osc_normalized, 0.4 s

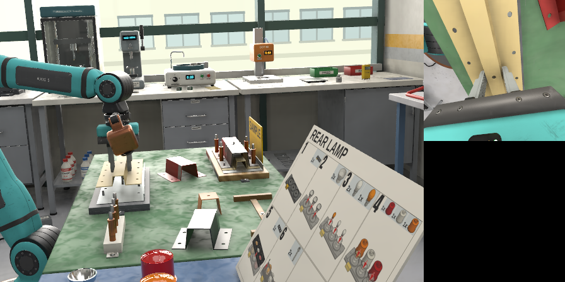R 351 -24 71, 1 -1 -100, 96 29 0, 34. Camera 869 -1365 442, -18 96 -21, 98 18 -4

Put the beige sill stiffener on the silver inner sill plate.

[0.002, -0.002, -0.025, 0.000, 0.000, 0.000, 0.97]
